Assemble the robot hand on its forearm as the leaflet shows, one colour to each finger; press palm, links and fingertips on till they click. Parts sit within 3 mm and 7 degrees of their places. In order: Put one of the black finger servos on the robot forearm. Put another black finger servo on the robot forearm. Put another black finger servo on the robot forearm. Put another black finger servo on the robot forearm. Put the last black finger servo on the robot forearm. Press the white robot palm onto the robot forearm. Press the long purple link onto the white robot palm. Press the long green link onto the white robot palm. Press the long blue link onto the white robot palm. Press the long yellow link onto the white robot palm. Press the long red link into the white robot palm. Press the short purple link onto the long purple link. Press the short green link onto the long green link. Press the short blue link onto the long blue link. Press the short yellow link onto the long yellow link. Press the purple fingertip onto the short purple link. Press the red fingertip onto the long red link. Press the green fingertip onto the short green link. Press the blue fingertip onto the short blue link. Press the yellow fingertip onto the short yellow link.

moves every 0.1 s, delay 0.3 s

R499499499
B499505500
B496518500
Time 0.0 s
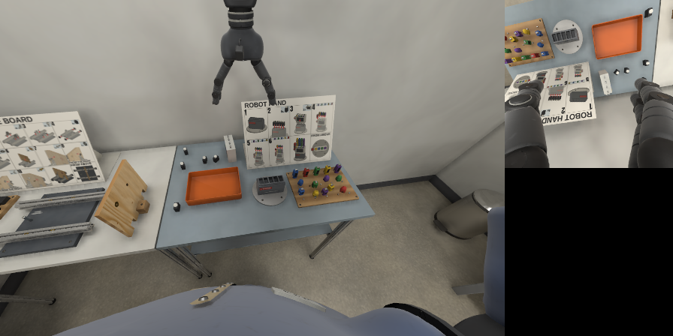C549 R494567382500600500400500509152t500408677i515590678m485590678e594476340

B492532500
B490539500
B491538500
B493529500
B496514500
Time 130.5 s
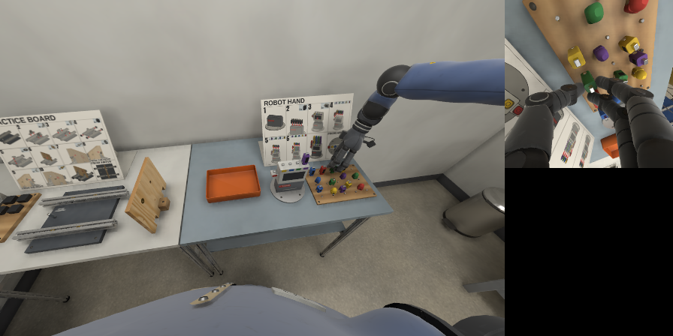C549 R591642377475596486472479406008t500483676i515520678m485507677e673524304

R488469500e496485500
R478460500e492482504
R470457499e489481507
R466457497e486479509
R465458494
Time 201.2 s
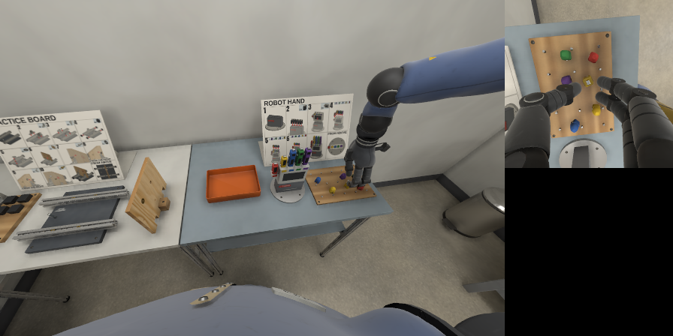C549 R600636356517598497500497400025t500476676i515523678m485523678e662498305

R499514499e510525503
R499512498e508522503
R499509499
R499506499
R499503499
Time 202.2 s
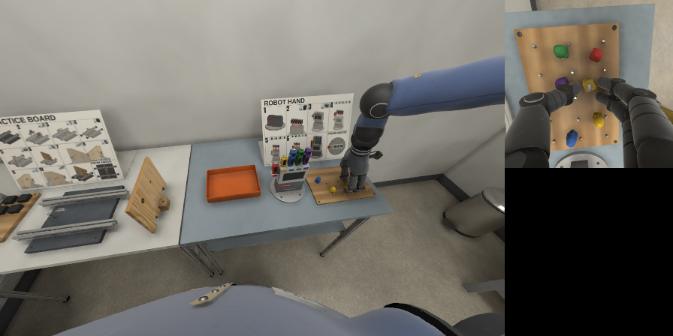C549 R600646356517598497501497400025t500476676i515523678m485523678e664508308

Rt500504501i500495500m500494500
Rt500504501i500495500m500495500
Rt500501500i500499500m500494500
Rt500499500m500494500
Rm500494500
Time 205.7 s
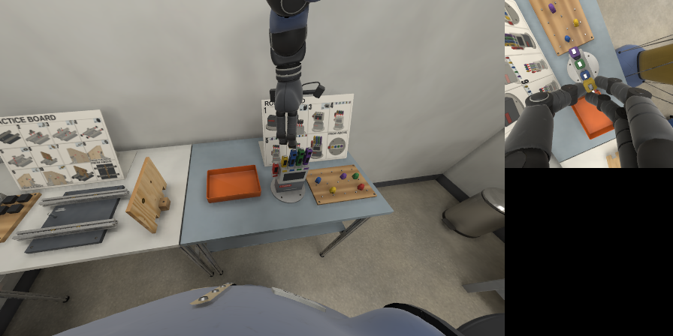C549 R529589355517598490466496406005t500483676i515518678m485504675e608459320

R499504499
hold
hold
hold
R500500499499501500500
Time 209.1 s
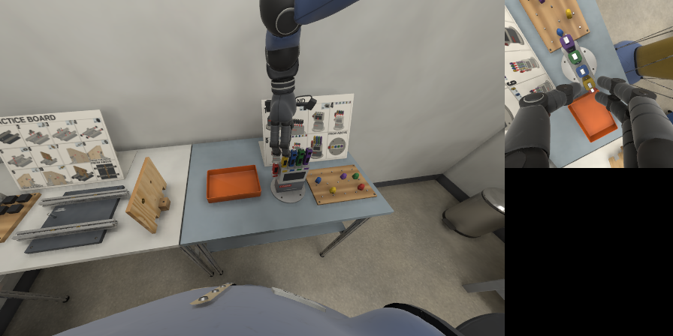C549 R528594355514598485462492408025t500475676i515523678m485522678e607465326

R528492501502517504500e543511481
R530498502502517504500
R532503502502517503500
R535507502503518502500
R538512503503518502500e544522479
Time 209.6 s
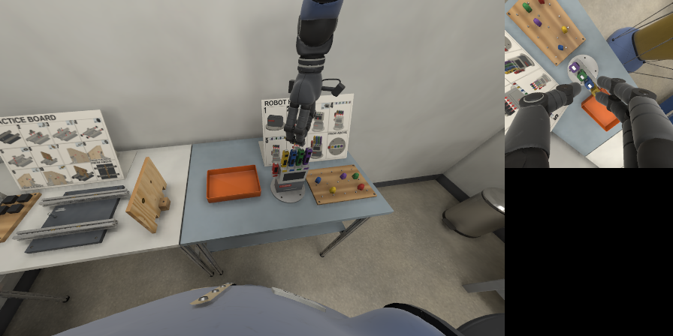C549 R540584356505599486440492420025t500475676i515523678m485523678e624464314

R539515503503517502500e542524478
R539517505504517502500e541527477
R540521506505517502500e540529477
R540524506505517501500e538530478
R539526507504517501500e534531479
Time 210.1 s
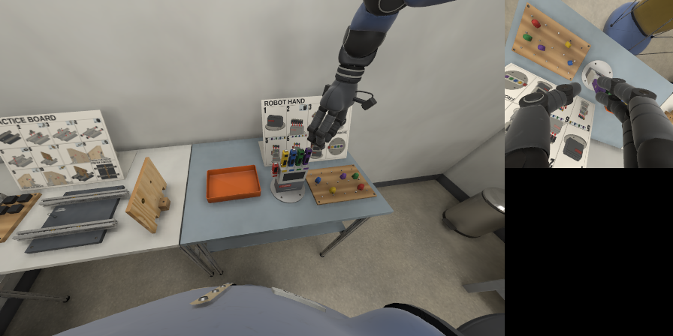C549 R563592359494600493416491447025t500475676i515523678m485523678e652478301

R538528508504517501500e532532479
R536529508505518500500e529532481
R534530507505518500500e527533483
R531531507505517500500e527543486
R528533507505517499500e524543489
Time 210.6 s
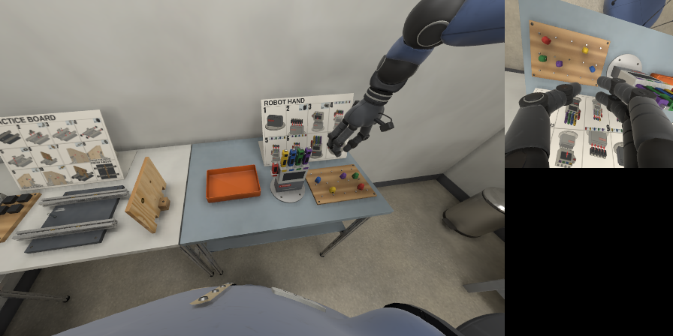C549 R584607364490599503403491477025t500475676i515523678m485523678e670495289

R525535507505517499500e518534490
R519535507505514499500e514530493
R514534505504511499500e513536497
R508528503503507499500e509531500
R503520501502503499500e504517501
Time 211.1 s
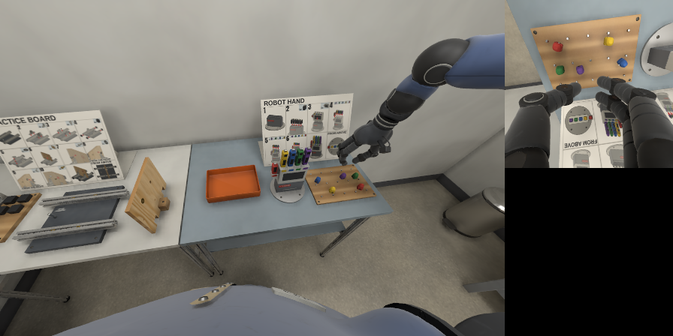C549 R599625368492599513400492505025t500475676i515523678m485523678e679511285

R500509500
hold
hold
hold
R498505500
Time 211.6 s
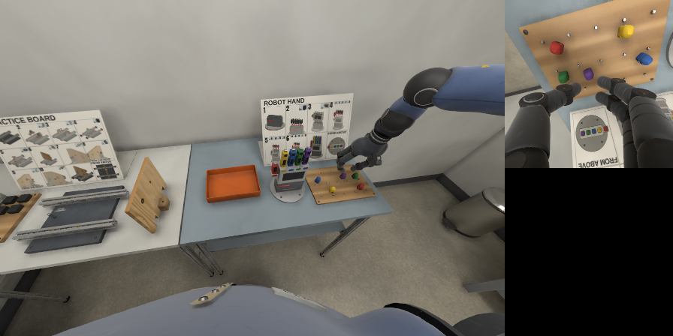C549 R602636369495599516401492513025t500475676i515523678m485523678e683522285

R498511500
R498514499e503516502
R498514499e505523501
R499513499e505518499
R499510499e502510500
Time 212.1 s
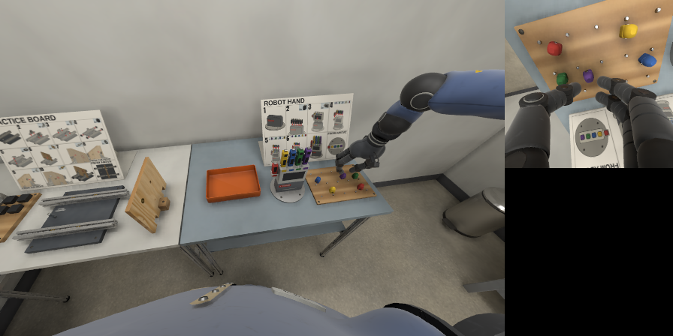C549 R602641369495599516401492513025t500475676i515523678m485523678e683525286

R499506499e502506499
R499503499e502504498
Re501501498
hold
hold
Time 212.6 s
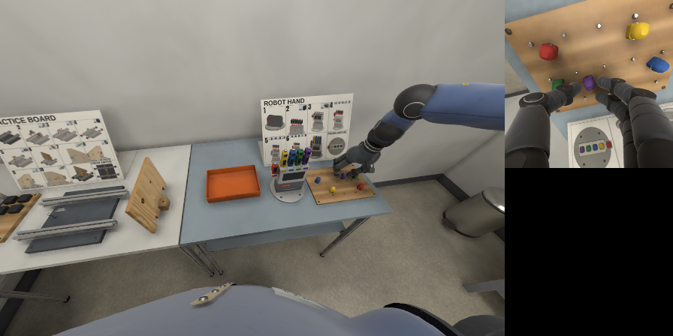C549 R602646369495599516401492513025t500475676i515523678m485523678e683530287

Rt500503500i500496500m500496500
Rt500504500i500495500
Rm500496500
Rt500504500i500495500m500495500
Rt500504500i500495500
Rt500504500i500495500m500495500
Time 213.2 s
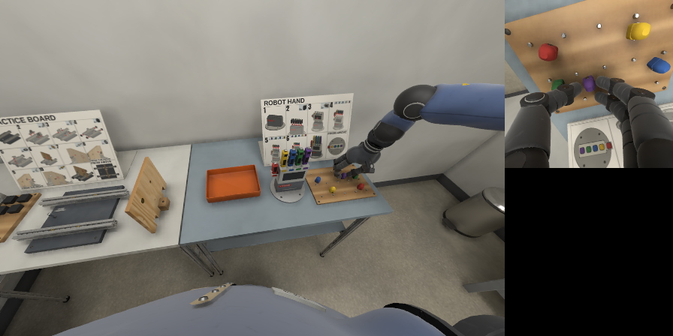C549 R602646369495598516401492513021t500477676i515520678m485521678e683529287

Rt500499500i500500499m500495500
Ri500501499m500495500
Rm500495500
Rm500495500
Rm500495500
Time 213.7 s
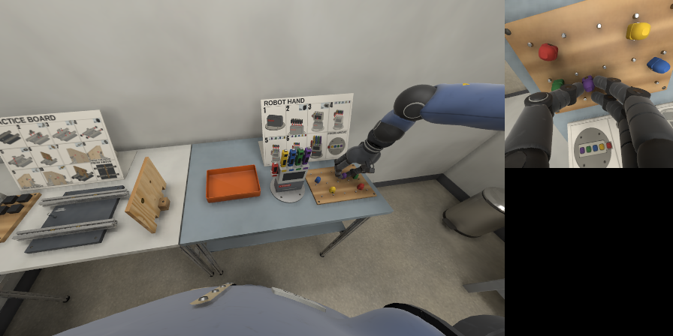C549 R602646369495598516401492513013t500480677i515517678m485514678e683529287

Rt500503499i500498499m500499499
Rt500507498i500495499m500497498
R498498499t500510497i500492498m500495497
R496492499500498500500
R494485500500495500500
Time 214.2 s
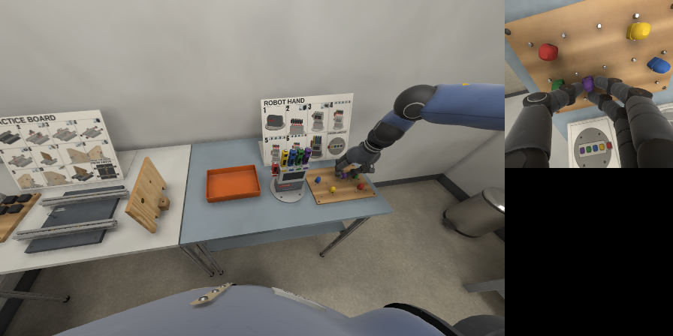C549 R602646369495598516401492513009t500481676i515517677m485508677e683529287

R489479500500491500500i500490497
R483475500500486500500m500499500
R479472499500483500500
R477470499499482500500e494484506
R475468498499482501500e492482507
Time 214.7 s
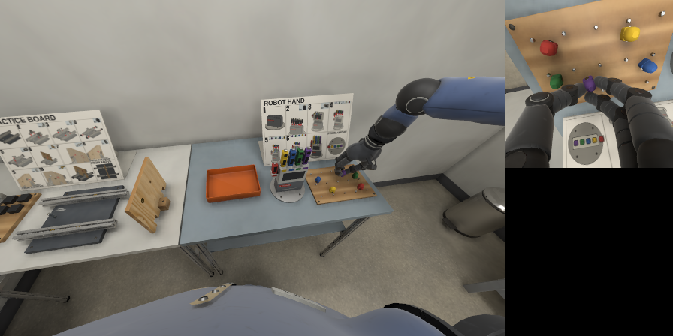C549 R599641369493598516400492506004t500484675i515517678m485503675e683527287

R473466497500482501500e492483506
R471465496500482500500e490482509
R469464496499482500500e488480511
R468463495499482500500e487479511
R468463494499482500500e487479510
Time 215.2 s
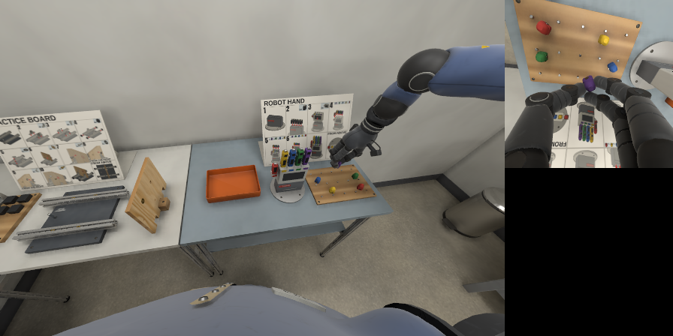C549 R587625369488598513404492472003t500484675i515517678m485502675e679518291

R468463493499482501500e486479509
R468464493499482501500e485478509
R470466492500482500500
R471468491500482500500
R473472491499482500500
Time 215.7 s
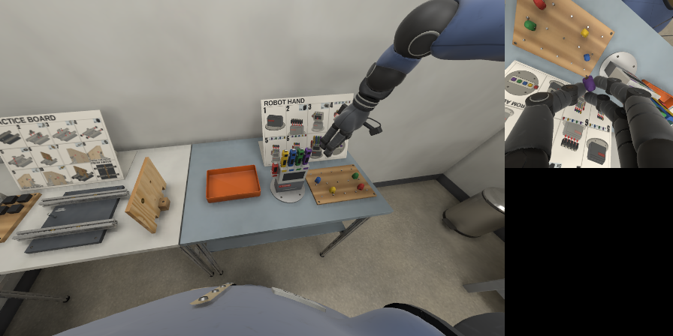C549 R570605366484599507420491441003t500484675i515517678m485502675e670505297

R475475492499482500500
R477480492499482501500i500489496m500499500e487486506
R480486492499482501500
R483495493500485500500
R486503494500488500500
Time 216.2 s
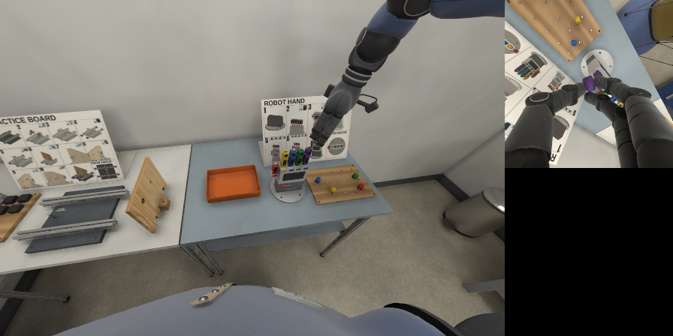C549 R554588361483599500447491415003t500484675i515517678m485502675e659491303

R492507496500493500500
R496507498
R498504498
R499500498500500501500
hold
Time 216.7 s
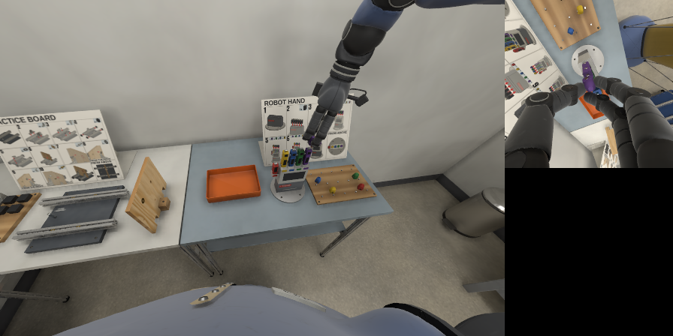C549 R547588358484599496467491406003t500484675i515517678m485502675e655490307

R499499499
R498499500499500499500
R498500500497500499500
R498500501496500499500
R499501500
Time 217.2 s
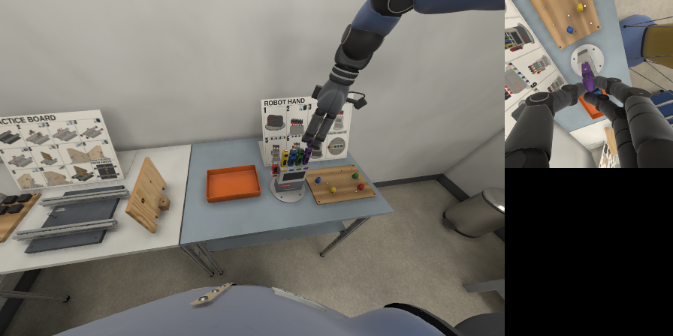C549 R547589358483598496467490406003t500484675i515517678m485502675e655490308

R499502499
R500502499
R499502499
R498502499
R498503499
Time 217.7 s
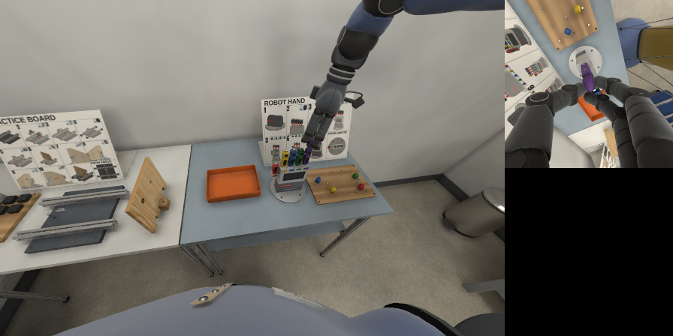C549 R547590358484598492467487406003t500484675i515517678m485502675e654491310

R499503499
R499503499
Re500499499
hold
Rt500505499i500488495
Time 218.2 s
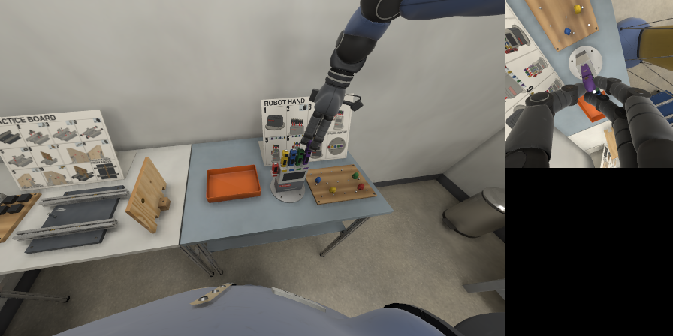C549 R547592358484598492467487406003t500484675i515517678m485502675e654492310

hold
Rt500507498i500487495m500498499
Rt500514494i500483493m500494497
Rt500515494i500482493m500493497
R500501500t500515494
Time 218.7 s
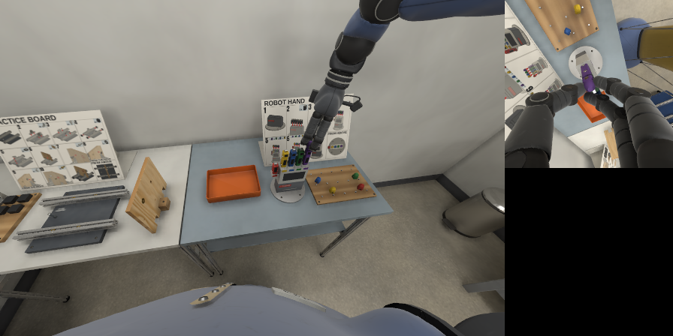C549 R547592358484598492467487406003t500484676i515516677m485502675e654491310

Ri500481492
hold
hold
R499501499500499499500
hold
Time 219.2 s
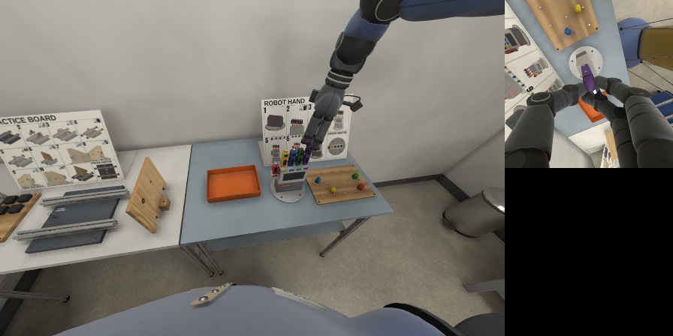C549 R547592359484598492467487406000t500485676i515517678m485498674e654491310

R499502499500499500500
R500503498
R500505498
R499506499
R499506499
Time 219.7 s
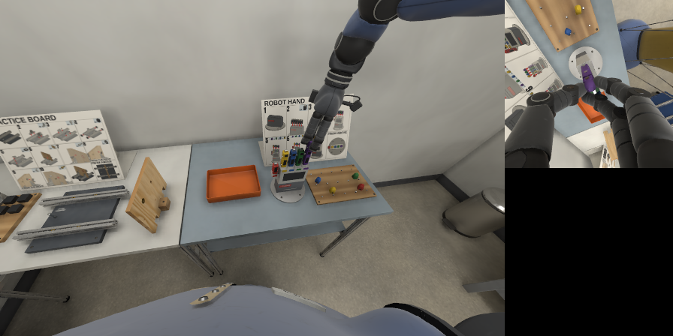C549 R547593358485598491468487406000t500485675i515517678m485498674e654491311

R499506499
R499506499
R499506498
R500507498
R499499499t500516493i500483495
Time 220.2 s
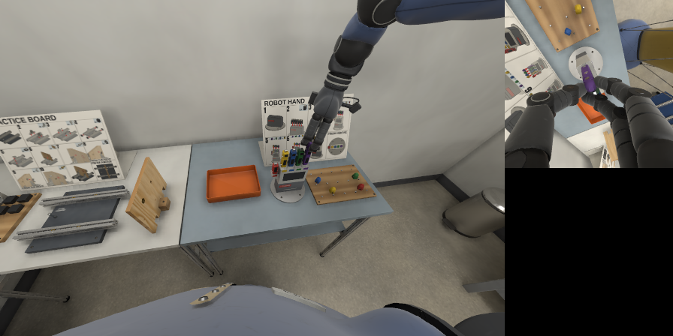C549 R547594359485598491469487406000t500486675i515517677m485498674e654491311

hold
hold
hold
Ri500481493m500496498
hold
hold
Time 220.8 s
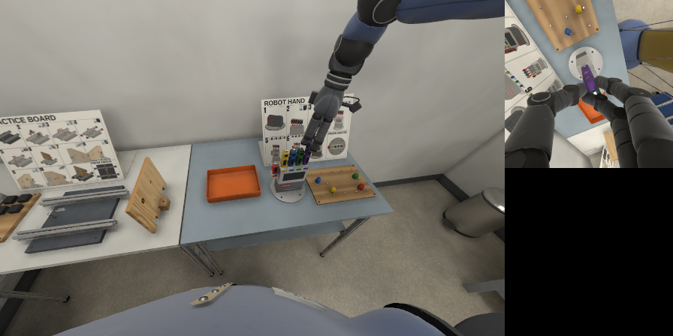C549 R547594358485598491469487406000t500486675i515518678m485498674e653491311

R499502498
hold
R499503499
R499504499
R499505498
R499506498
R499499499
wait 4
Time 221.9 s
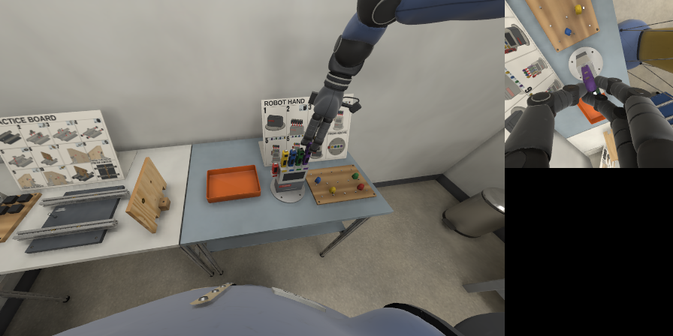C549 R547593359485598491469487406000t500486675i515518678m485498674e654492311

R500499499499500508500t500514494i500484494m500497499
R502499500498500515500t500509497i500489497m500499500
R504499499498501518500t500503499i500496499
R502498500498501517500t500499500i500501500m500501500
R500498500499501511500t500498500i500502500m500502500
Rt500497500i500503500m500504500
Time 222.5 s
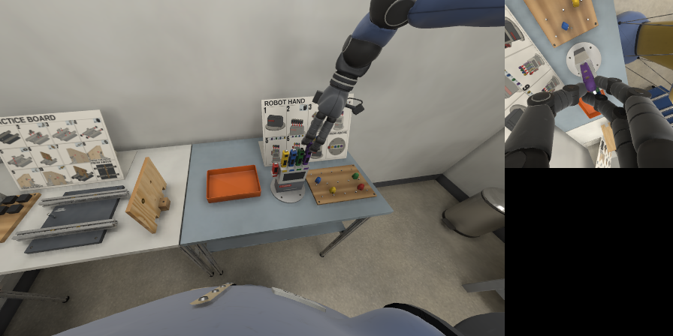C549 R548593358474596489470482406000t500486675i515518679m485498674e661498307

R498499499500500501500t500496499i500503499m500505500
Rt500491500i500507499m500518502
Rt500494500i500505499m500519503
Rt500496501i500501500m500516503
R499497499i500498500m500509502
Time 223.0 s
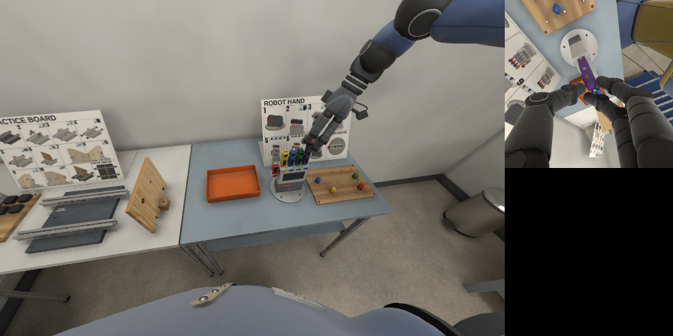C549 R548593359459590488473475407007t500482676i515521679m485502674e670508300

R499491499t500499501e501495496
R501484499500499500500m500503501
R508481498501494497500
R517482498502489495500
R522488498502486494500
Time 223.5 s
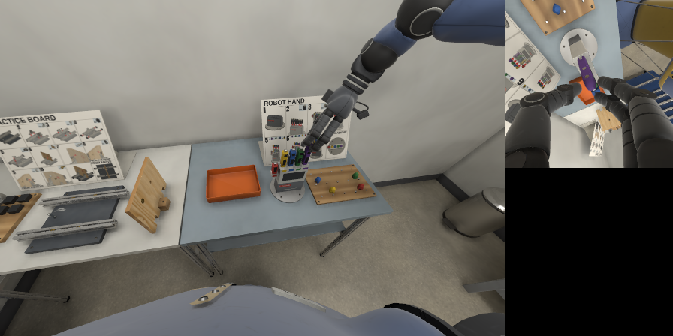C549 R548591359459590488473475407025t500476677i515524678m485522678e670506299

R527496498503485493500e493482496
R531504498503484492500
R535510497504484492500e495483492
R538517496505484493500e498482486
R539522495505484493500e502491488
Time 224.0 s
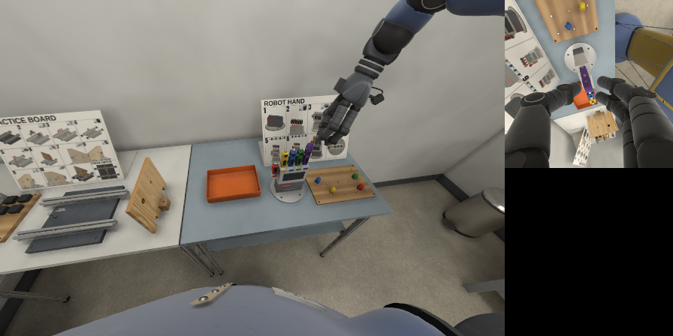C549 R558585358469594484490480402025t500475677i515523678m485523678e668498297

R539527495505484493500e507503491
R539531495505485493500e511510491
R537533494506485494500e513514490
R535535494506486495500e514517489
R534537494506486495500
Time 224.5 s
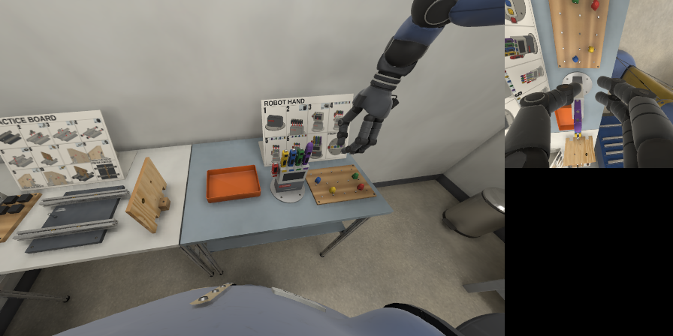C549 R582598356486598486521489403025t500475677i515523678m485523678e670494290

R533538494506486495500
R531540493507485495500
R528540494507485496500
R524537494507487496500
R519532495506489497500
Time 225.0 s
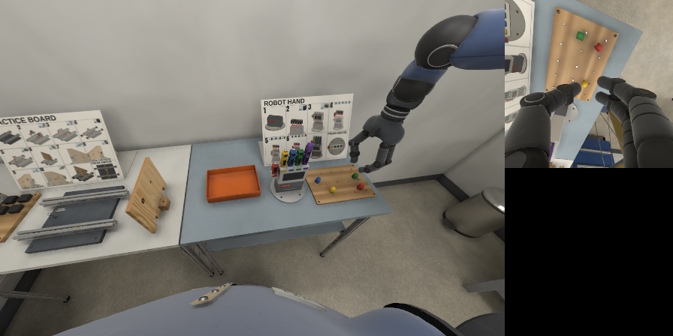C549 R602618354496600494546496411025t500475677i515523678m485523678e678506283

R512525496505492498500
R507517497503495499500
R503508498
hold
R498499499
